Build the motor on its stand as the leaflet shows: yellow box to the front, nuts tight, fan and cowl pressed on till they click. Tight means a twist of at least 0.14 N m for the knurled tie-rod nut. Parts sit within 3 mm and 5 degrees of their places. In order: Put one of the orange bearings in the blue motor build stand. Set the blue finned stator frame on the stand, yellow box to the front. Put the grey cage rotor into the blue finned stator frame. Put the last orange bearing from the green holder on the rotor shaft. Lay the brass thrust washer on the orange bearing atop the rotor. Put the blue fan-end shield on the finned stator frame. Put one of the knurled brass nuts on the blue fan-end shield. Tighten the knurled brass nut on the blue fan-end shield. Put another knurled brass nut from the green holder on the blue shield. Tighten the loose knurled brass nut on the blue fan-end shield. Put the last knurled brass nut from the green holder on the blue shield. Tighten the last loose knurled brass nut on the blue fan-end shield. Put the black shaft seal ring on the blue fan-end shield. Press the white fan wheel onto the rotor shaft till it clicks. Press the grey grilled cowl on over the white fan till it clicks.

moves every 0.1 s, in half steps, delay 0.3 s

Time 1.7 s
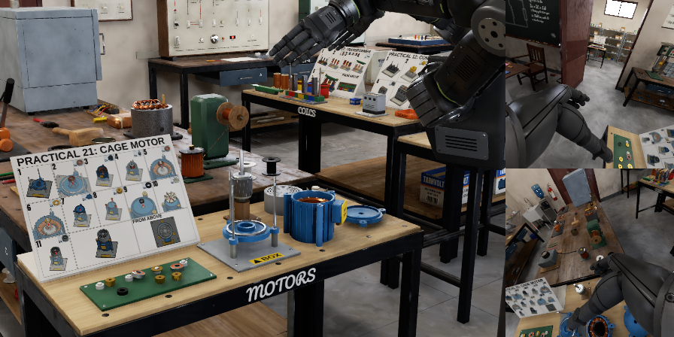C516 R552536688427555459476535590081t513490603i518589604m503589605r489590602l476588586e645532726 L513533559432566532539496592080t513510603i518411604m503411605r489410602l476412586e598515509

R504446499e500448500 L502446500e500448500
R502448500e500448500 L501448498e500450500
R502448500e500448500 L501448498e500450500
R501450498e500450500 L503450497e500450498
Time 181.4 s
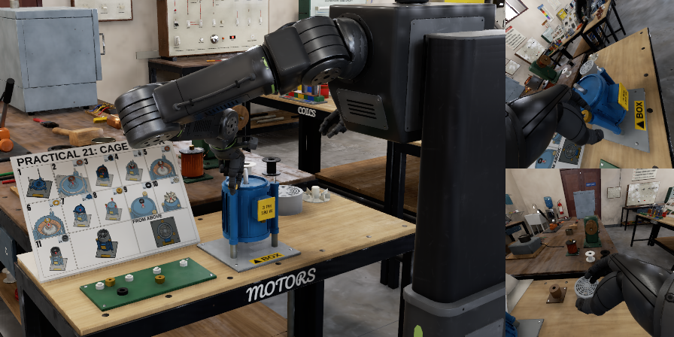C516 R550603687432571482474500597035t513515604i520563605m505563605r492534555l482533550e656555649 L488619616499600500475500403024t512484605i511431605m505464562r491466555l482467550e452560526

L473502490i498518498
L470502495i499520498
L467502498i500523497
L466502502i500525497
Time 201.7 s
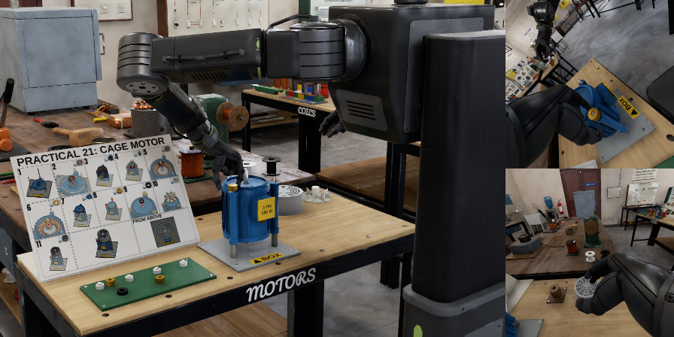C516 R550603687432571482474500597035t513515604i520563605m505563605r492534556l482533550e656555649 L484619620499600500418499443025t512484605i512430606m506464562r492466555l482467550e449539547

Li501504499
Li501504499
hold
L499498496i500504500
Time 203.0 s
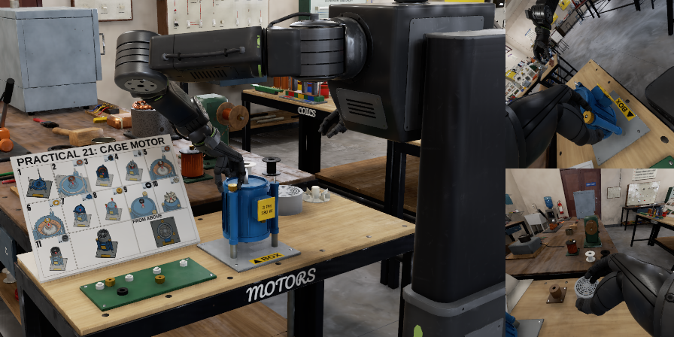C516 R550603687432571482474500597035t513515604i520563605m505563605r492534556l482533550e656555649 L485619617500600500418500443022t512484605i513435606m506464562r492466555l482467550e449539544

L479500499i500508499
L479500505
L480498511
L485498516i498500500
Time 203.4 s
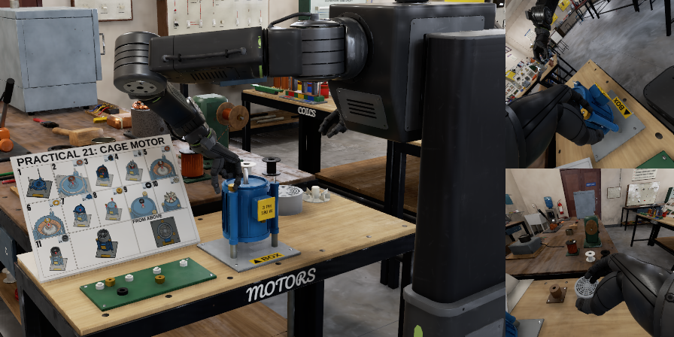C516 R550603686432571482474500597035t513515604i520563605m505563605r492534556l482533550e656555649 L482619615500600500417500444020t512484605i514439605m506464562r492466555l482467550e448539542

L491498516i498497500
L499500515i498496501
L504500516i498493501
L508500515i498492501
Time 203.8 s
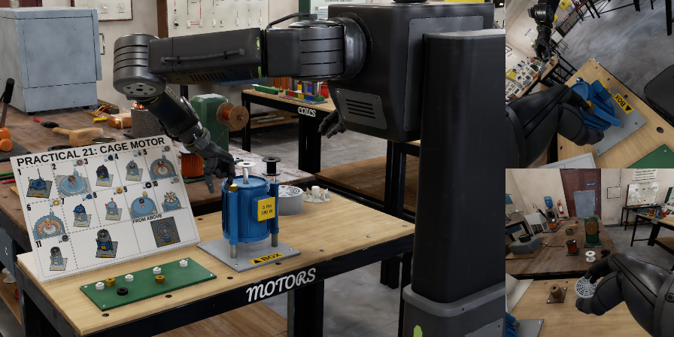C516 R549603687432571482474500597035t513515604i520563605m505563605r492534556l482533550e656555649 L479619618500600500418500443017t512484605i513445604m506464562r492466555l482467550e448540543

L511500514i499490501
L517500510i499488501
L522500507i499486502
L525500502i499485502
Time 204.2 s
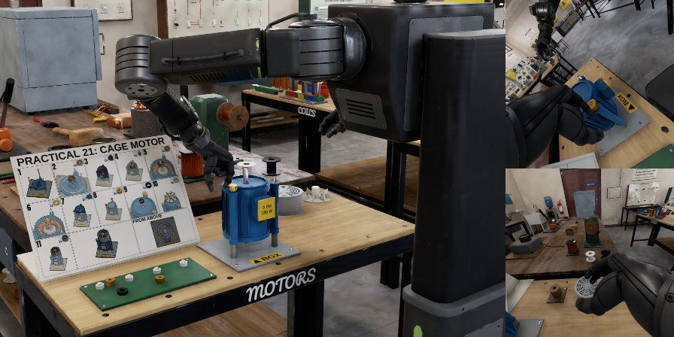C516 R549603686432571482474500597035t513515604i520563605m505563605r492534556l482533550e656555649 L479619620500600500418500443017t512484605i513446604m506464562r492466555l482467550e449540545

L526500496i499486501
L522498491
L518498488i501499500e500494500
L511500485i501504500e500494498
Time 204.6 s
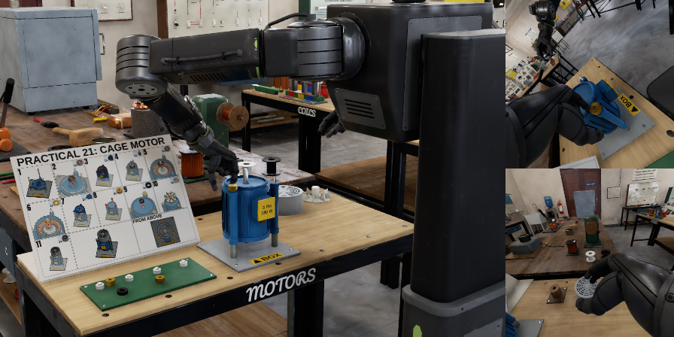C516 R550603687432571482474500597035t513515604i520563605m505563605r492534556l482533550e656555649 L482620621500600500418500443023t512484605i511432606m506464562r492466555l482467550e449540546

L507500484i501507500e499494494
L502500483e498498492
L500498482e497498486
L497498480i500504500e497498488
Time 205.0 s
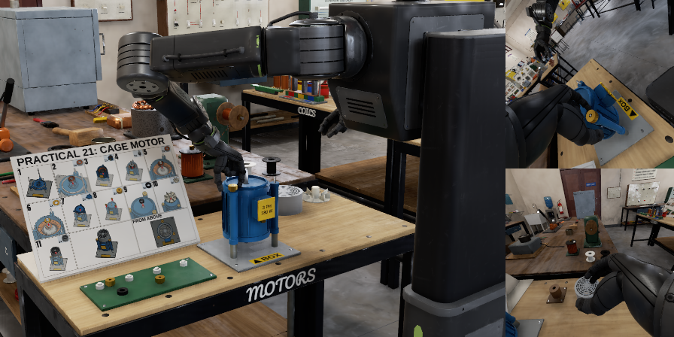C516 R550603687432571482474500597035t513515604i520563605m505563605r492534556l482533550e656554649 L485620619500600500418500443023t512484605i512434606m506464562r492466555l482467550e449539546

L492498481
L487498487i500506499
L483500490i500506499
L480500494
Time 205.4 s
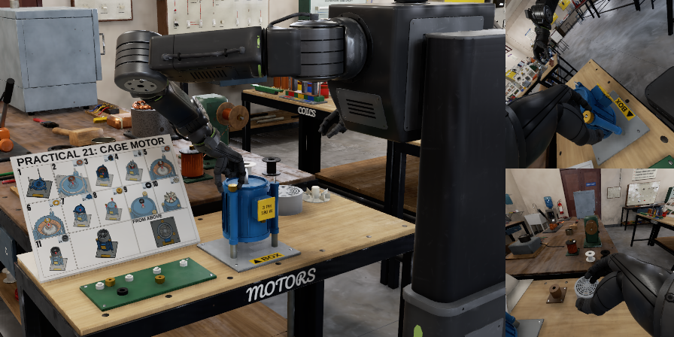C516 R550603687432571482474500597035t513515604i520563605m505563605r492534556l482533550e656555649 L485619617499600500418500443022t512484605i512434606m506464562r492466555l482467550e449539543

L479500499i500508499
L479500505i499509499
L480500511i499509499
L482500512
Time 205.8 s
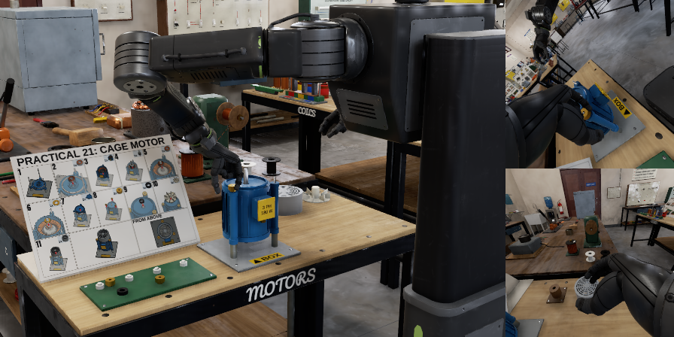C516 R550603687432571482474500597035t513515604i520563605m505563605r492534556l482533550e656555649 L483619615500600500417500444023t512484605i514434606m506464562r492466555l482467550e448539542

hold
Li497499500
Li497497500
Li498495501
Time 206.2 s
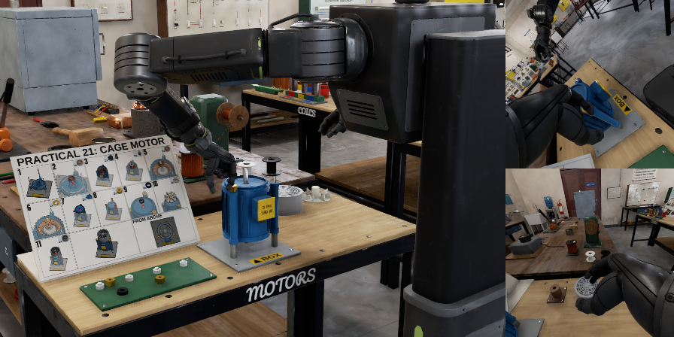C516 R549603687432571482474500597035t513515604i520563605m505563605r492534556l482533550e656555649 L480620617500600500417500444017t512484605i514445604m506464562r492466555l482467550e448540542

Li498494501
L502498501i498492501
L501498506i499491501
L501498512i499491501
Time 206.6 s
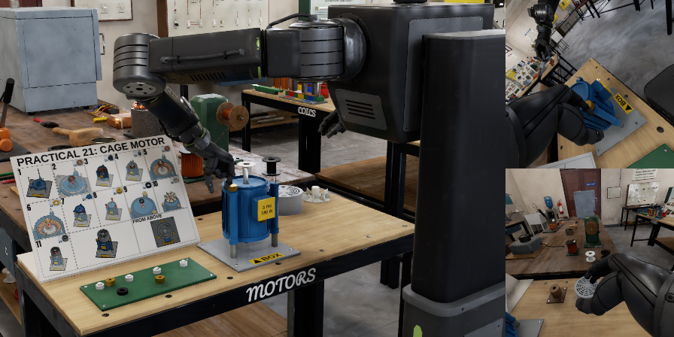C516 R550603687432571482474500597035t513515604i520563605m505563605r492534556l482533550e656555649 L479619617500600500418500443017t512484605i512444605m506464562r492466555l482467550e448539542

L502500516i499490501
L506500519i499488500
L510500518i498487500
L516500515i498485501
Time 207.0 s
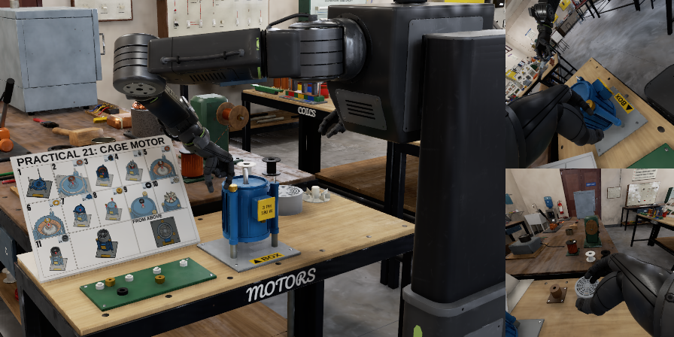C516 R550603686432571482474500597035t513515604i520563605m505563605r492534556l482533550e656555649 L479619618500600500418500443018t512484605i513444605m506464562r492466555l482467550e449540543

L521500510i499484501
L523500503i499485501
L524500498
L519498495i501502500
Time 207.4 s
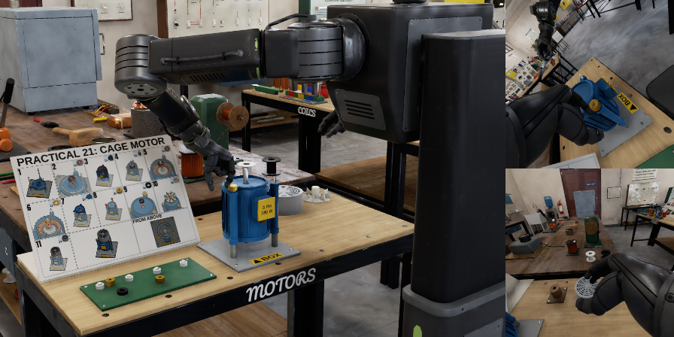C516 R549603687432571482474500597035t513515604i520563605m505563605r492534556l482533550e656555649 L480619621500600500418500443022t512484605i511436605m506464562r492466555l482467550e449540546

L517500492i501506500
L511500487i501507500
L509500484i501506500
L506498482
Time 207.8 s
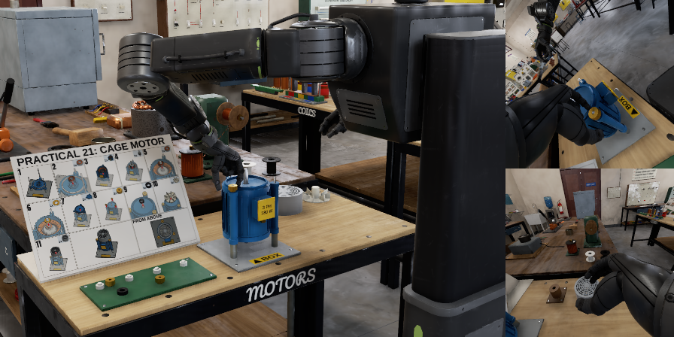C516 R550603687432571482474500597035t513515604i520563605m505563605r492534556l482533550e656555649 L484619621499600500418499443024t512484605i512431605m506464562r492466555l482467550e449540547

L502498481i500503500e498494492
L497498480i500504500
L494500481
L488500484i500506500
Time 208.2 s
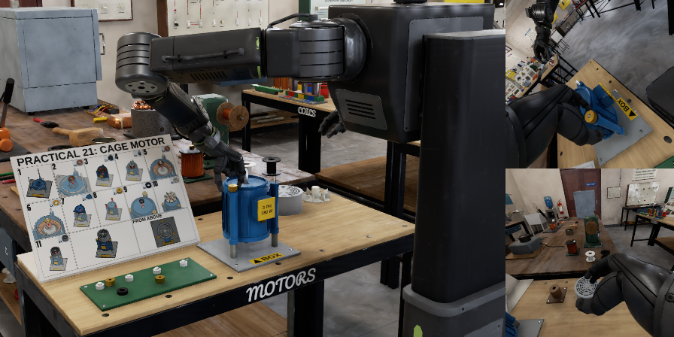C516 R550603687432571482474500597035t513515604i520563605m505563605r492534556l482533550e656555649 L485619619499600500418500443022t512484605i512434605m506464562r492466555l482467550e449539545

L485500487i500506500
L482500492
L479500497i500508499
L478500503i500509499
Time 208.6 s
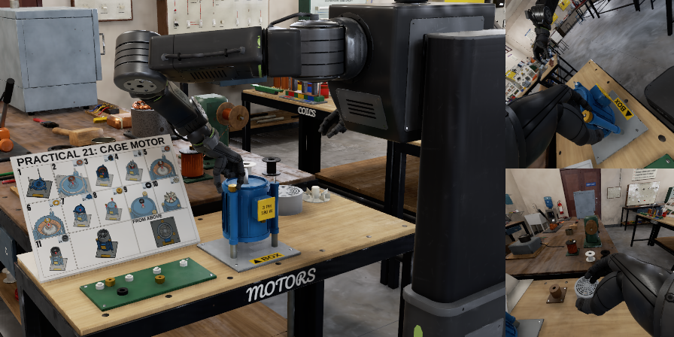C516 R550603687432571482474500597035t513515604i520563605m505563605r492534556l482533550e656555649 L484619616500600500417500444023t512484605i512433606m506464562r492466555l482467550e448539543

L478500509i499510498
L481500515i499509498
L482500519i497507498
L490500521
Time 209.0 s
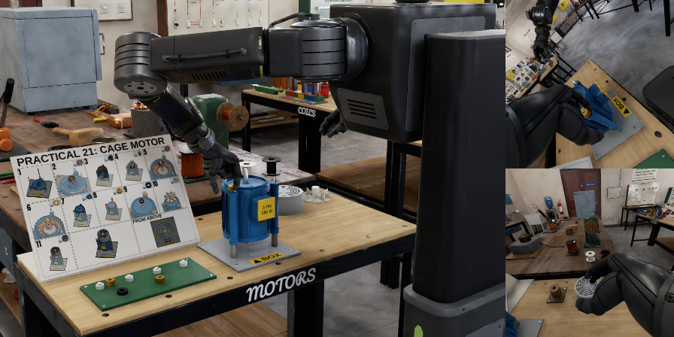C516 R550603686432571482474500597035t513515604i520563605m505563605r492534556l482533550e656555649 L482619615500600499417500444021t512484605i515437606m506464562r492466555l482467550e448539542

L500498516i498497501
L507498513i498495501
L511498512i498494501
L515498511i498492502
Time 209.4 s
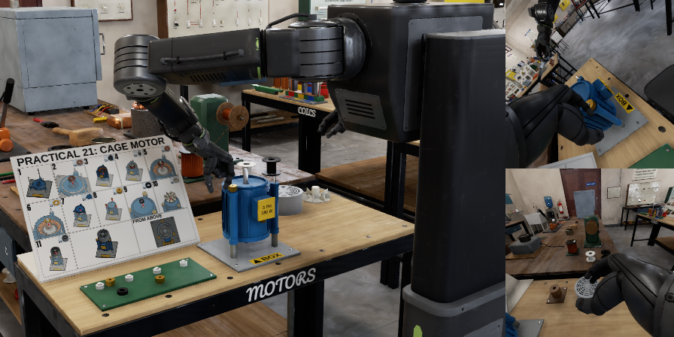C516 R549603687432571482474500597035t513515604i520563605m505563605r492534556l482533550e656555649 L479620619500600500417500444017t512484605i513445604m506464562r492466555l482467550e449540544

L516500509i498489502
L522500505i498487502
L525500500i498484502
L527500494i498483502
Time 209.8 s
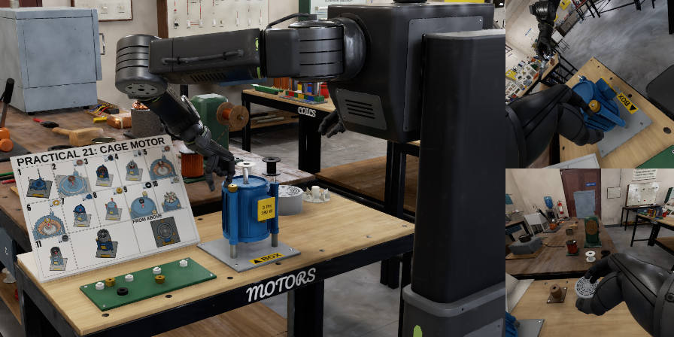C516 R549603686432571482474500597035t513515604i520563605m505563605r492534556l482533550e656555649 L480619621500600500418500443016t512484605i513447604m506464562r492466555l482467550e449540546

L526500488i499484501e501494504
L518498488e500494502
Li501498499e500496502
Li501505500
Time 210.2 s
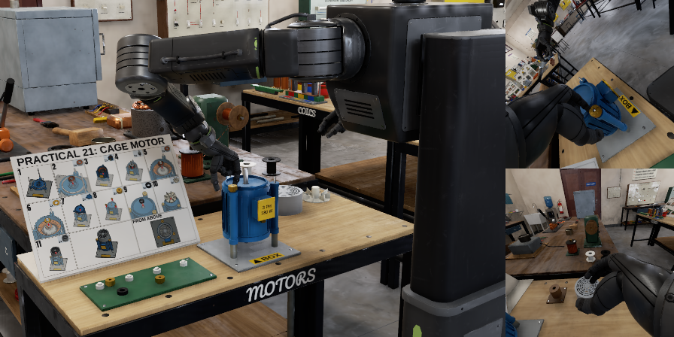C516 R550603687432571482474500597035t513515604i520563605m505563605r492534556l482533550e656555649 L484619621500600500418499443023t512484605i511432606m506464562r492466555l482467550e449540546

Li501508500
hold
hold
L501498496i500503499
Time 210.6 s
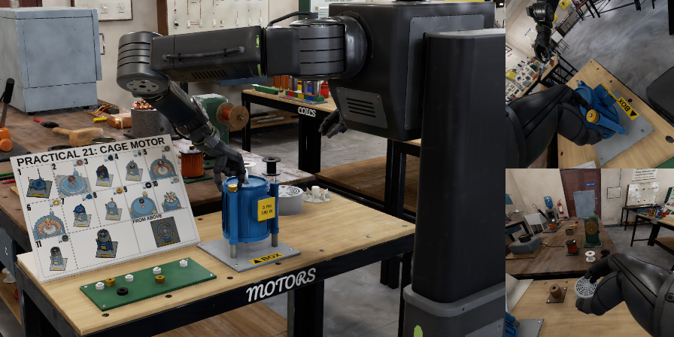C516 R550603687432571482474500597035t513515604i520563605m505563605r492534556l482533550e656555649 L484620620500600500418500443023t512484605i512434606m506464562r492466555l482467550e449539547

L502498491i500504499
L503500487
L503500485i501504500
L500500484i501505500
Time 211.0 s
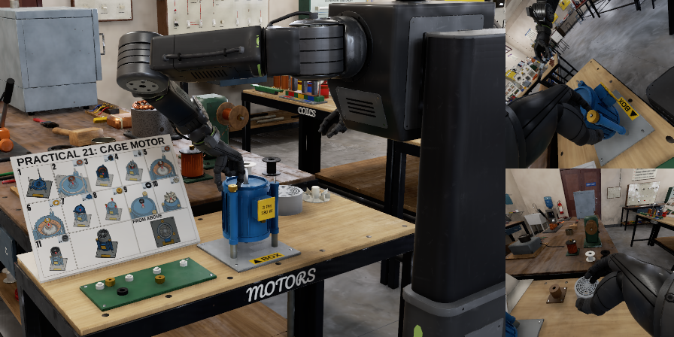C516 R550603687432571482474500597035t513515604i520563605m505563605r492534556l482533550e656555649 L485619620500600500418500443022t512484605i512435605m506464562r492466555l482467550e449539546

L498498482
L494498483
L492498483i501506499
L489500486i500507499
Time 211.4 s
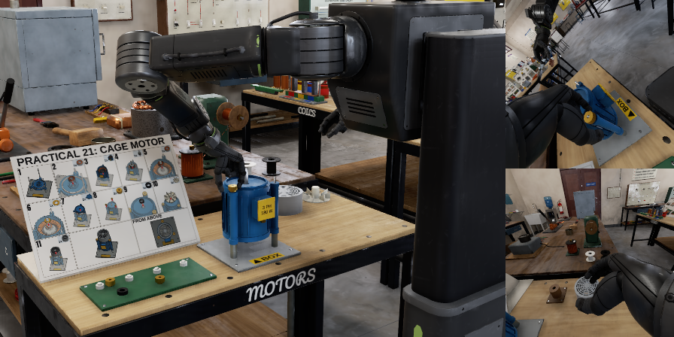C516 R550603687432571482474500597035t513515604i520563605m505563605r492534556l482533550e656555649 L485619618499600500418500443022t512484605i512435606m506464562r492466555l482467550e449539545

L485500489i500507499
L484500493i500507499
L483498498i500507499
L482498502
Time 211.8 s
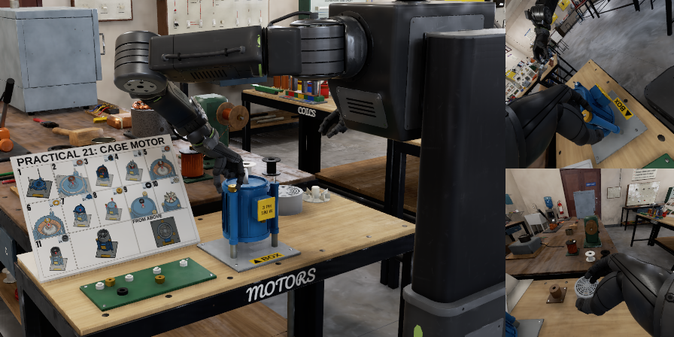C516 R550603687432571482474500597035t513515604i520563605m505563605r492534556l482533550e656555649 L484619616500600500417499444022t512484605i513436605m506464562r492466555l482467550e448539542

L483498506i499504499
L486498509i498501500
L490498511i498498500
L494500512i499496501
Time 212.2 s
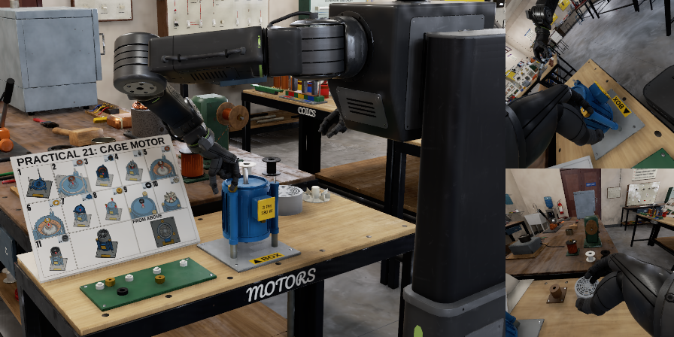C516 R550603687432571482474500597035t513515604i520563605m505563605r492534556l482533550e656555649 L481619615500600500417499444018t512484605i514443604m506464562r492466555l482467550e448539541

L496500511i499495501
L499500513i499494501
L501500514i499492501
L506500515i498491501
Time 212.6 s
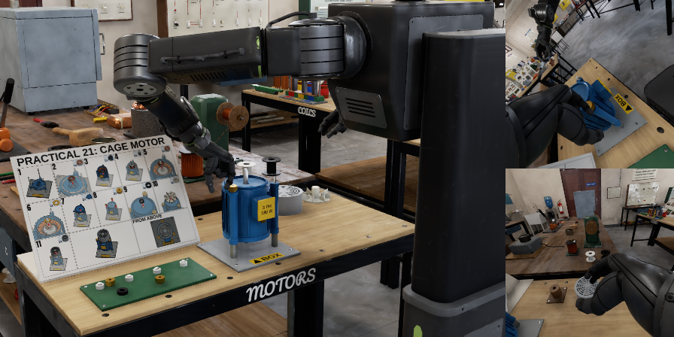C516 R550603686432571482474500597035t513515604i520563605m505563605r492534556l482533550e656555649 L479619617500600500418500443017t512484605i513444604m506464562r492466555l482467550e449540543

L509500514i498489501e503496520
L515500511i498488501
L518500508i499487501
L503498497i499486501
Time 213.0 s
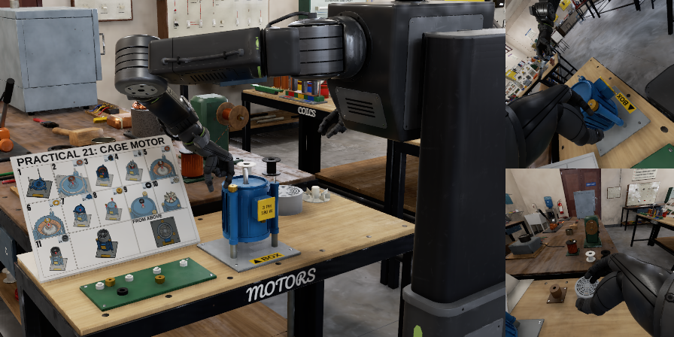C516 R549603687432571482474500597035t513515604i520563605m505563605r492534556l482533550e656555649 L479619620500600500418500443017t512484605i513444604m506464562r492466555l482467550e449540545

Li500486501
hold
Li501497500
Li501500500
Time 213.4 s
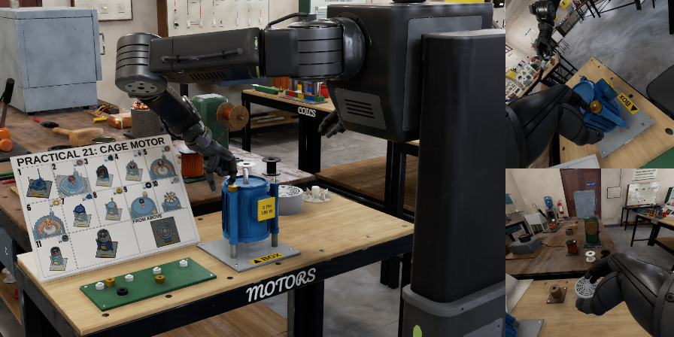C516 R550603687432571482474500597035t513515604i520563605m505563605r492534556l482533550e656555649 L480619621500600500418500443024t512484605i511432605m506464562r492466555l482467550e449540546

Li502502500
Li502504500
Li502505500
Li502506500
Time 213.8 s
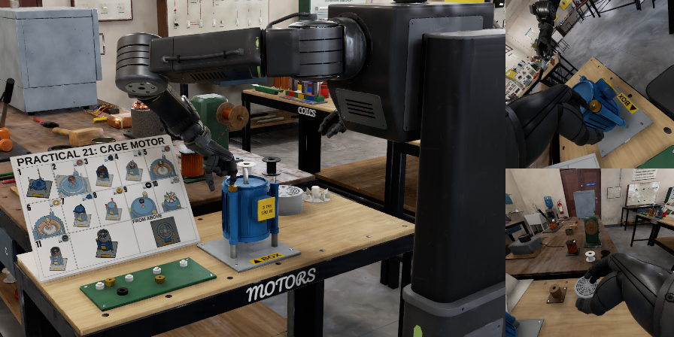C516 R550603687432571482474500597035t513515604i520563605m505563605r492534556l482533550e656555649 L480619621500600500418500443025t512484605i512430605m506464562r492466555l482467550e449540545

Li502507500
L501498496i502507500
Li502508500
L500494498500498500500i502508500
L500484502500492500500i502509500
L501482504500480500500i502509499
L502486501500468500500
L506494501500460500500i500500499
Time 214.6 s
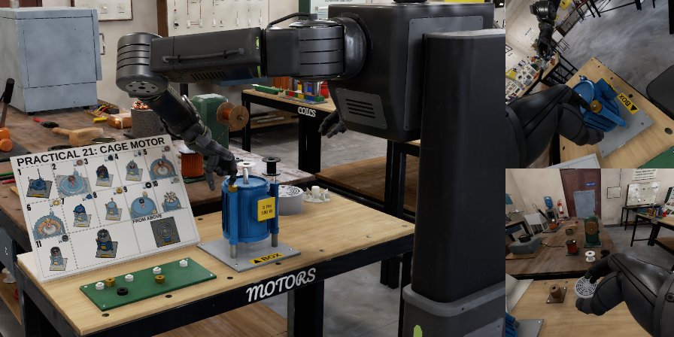C516 R550603687432571482474500597035t513515604i520563605m505563605r492534556l482533550e656555649 L480619621500600500418499443022t512484605i512435606m506464562r492466555l482467550e449539546

L508498498500454500500i499496500
L508498500502452500500i499495501e500468500
L508496498502452500500e501470504
Re498502500 L508496498502454500500e500482498
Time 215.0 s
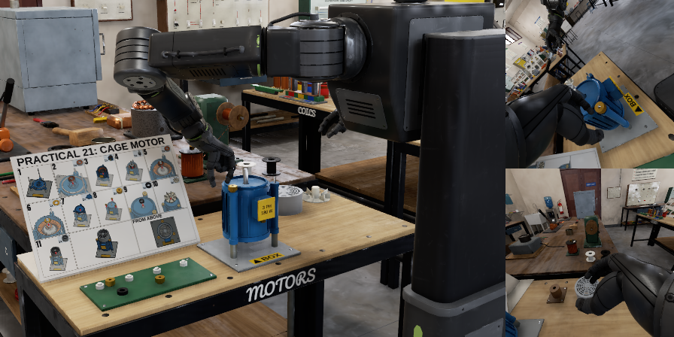C516 R550603686432571482474500597035t513515604i520563605m505563605r492534556l482533550e656555649 L480617622499600499430499428019t512484605i514442605m506464562r492466555l482467550e448535544

L509496496500454500500e498502490
Re498502500 L510496498500454500500e498520482
Re496502501 L510496498500452500500e497536478
L508496498502452500500
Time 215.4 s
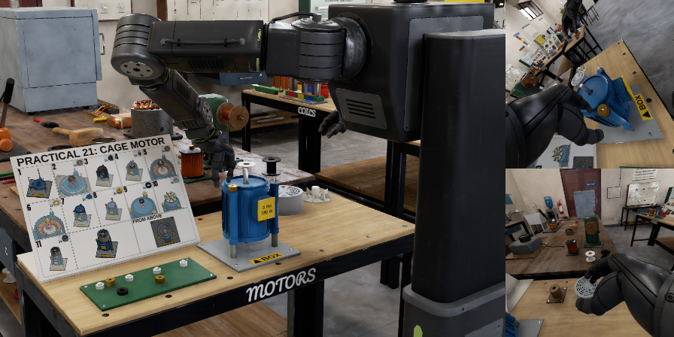C516 R550603687432571482474500597035t513515604i520563605m505563605r492534556l482533550e656555649 L481617622499600500452499412021t512484605i513437606m506464562r492466555l482467550e448532544

L506496499502450500500
L506496499502452500500
L506496501502452500500
L506496501502452501500
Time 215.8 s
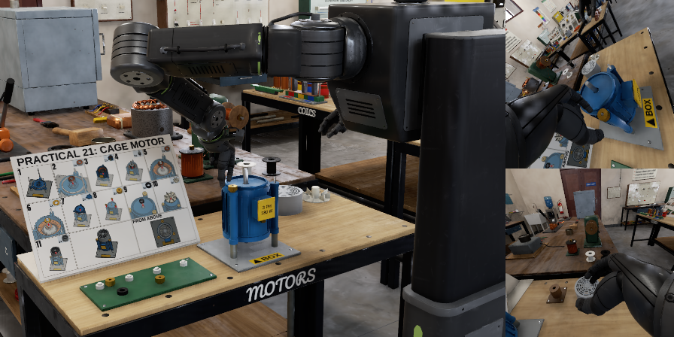C516 R550603687432571482474500597035t513515604i520563605m505563605r492534556l482533550e656555649 L483616622500600499478499403021t512484605i513437606m506464562r492466555l482467550e448538540

L506498499500452502500
L508498498500452500500
L508496498500452500500e505520519
L508496498502452500500e506516525
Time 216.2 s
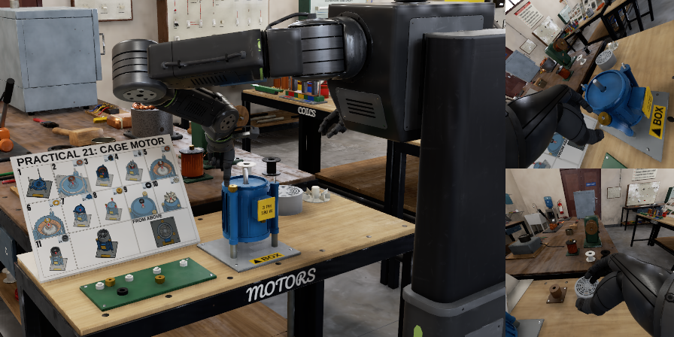C516 R550603687432571482474500597035t513515604i520563605m505563605r492534556l482533550e656555649 L484616622500600500506500400021t512484605i513437606m506464562r492466555l482467550e449544539

L508496498502452501500e508512535
L508496498500454502500e509512537
L508498498500454500500e509510539
L508498498500454500500e510506543
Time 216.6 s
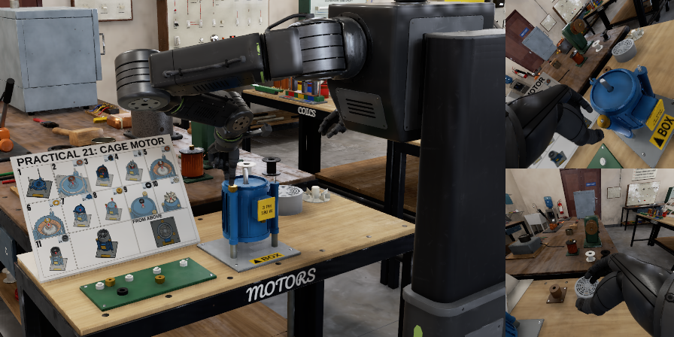C516 R550603687432571482474500597035t513515604i520563605m505563605r492534556l482533550e656555649 L485616622500600500534500406021t512484605i513437606m506464562r492466555l482467550e450547543

L508498498500452500500e511502547
L506496499500460502500e510496545
hold
L501498498
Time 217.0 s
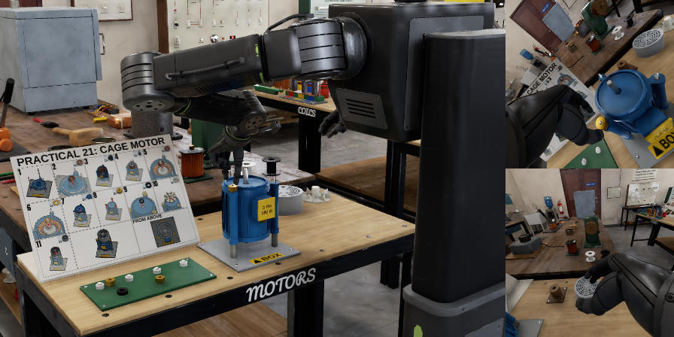C516 R550603687432571482474500597035t513515604i520563605m505563605r492534556l482533550e656555649 L486615622500600500558500419021t512484605i513437606m506464562r492466555l482467550e451548549

L501500496498498500500
hold
hold
hold
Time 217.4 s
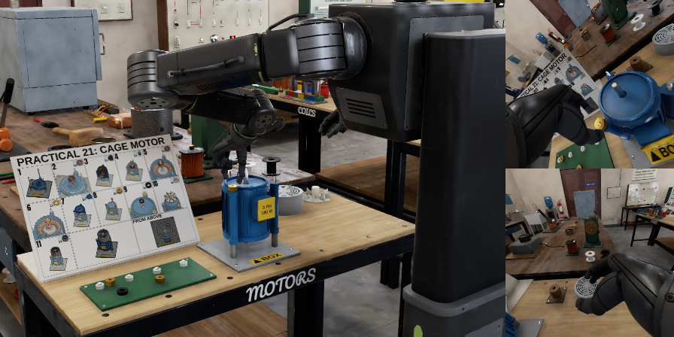C516 R550603687432571482474500597035t513515604i520563605m505563605r492534556l482533550e656555649 L486615622499600500569501428021t512484605i513437606m506464562r492466555l482467550e452548553

hold
Lt500503501i500496501m500500504
Lt500511501i502487501m499498518
Lt500519500i504482500m498480535
Lt500521498i505480498m499453536
Lt500516497i505486497m501455522
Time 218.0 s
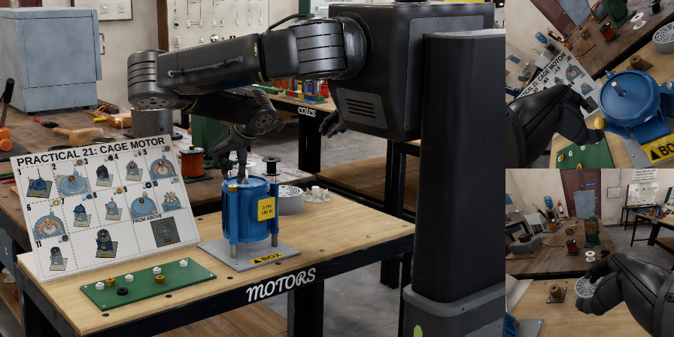C516 R550603687432571482474500597035t513515604i520563605m505563605r492534556l482533550e656555649 L487615622499600500569500428024t512486605i513434606m505464565r492466555l482467550e452548553

Li503493498m502468506
Lm501486500
hold
hold
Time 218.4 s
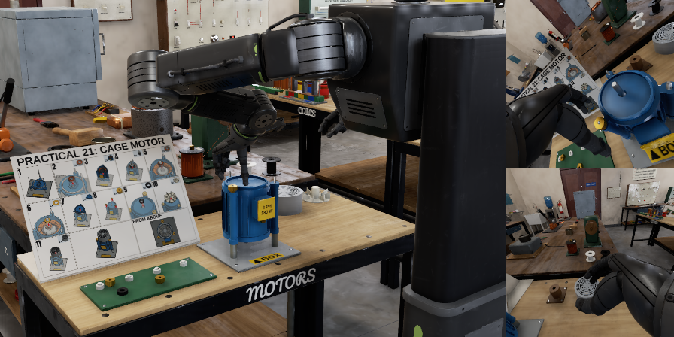C516 R550603687432571482474500597035t513515604i520563605m505563605r492534556l482533550e656555649 L487615622499600500569500428080t512508604i519412605m505420606r492466555l482467550e452548553

Lt500492502i500506502m500503500
Lt500486502i500512501m500509500
Lt500484501i500514501m500512500
Lt500489500i500510500m500512500
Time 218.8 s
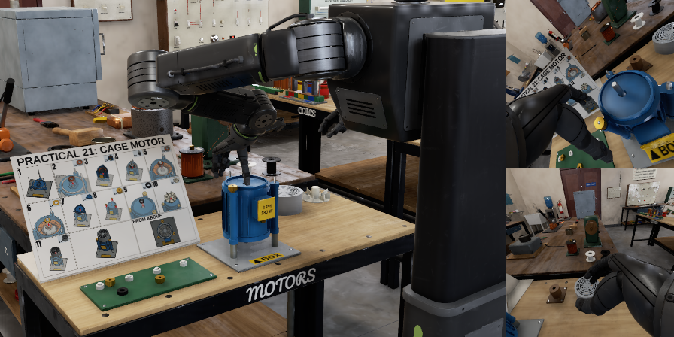C516 R550603687432571482474500597035t513515604i520563605m505563605r492534556l482533550e656555649 L487615622499600500569500428080t512509603i520412605m505412605r492466555l482467550e452548553

Lt500491500i500510500m500512500
Lt500488500i500510500m500512500
Lt500494500i500510500m500512500
Lt500496500i500505500m500505500
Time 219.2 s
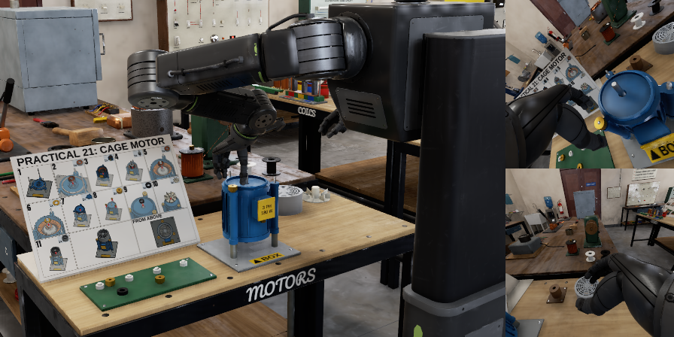C516 R550603687432571482474500597035t513515604i520563605m505563605r492534556l482533550e656555649 L487615622499600500569500428052t512492605i520428606m505427605r492466555l482467550e452548553

Lt500497500i500504500m500505500
Lt500497500
Lt501497499i500504499m500503499
Lt500498500i500501500m500501500
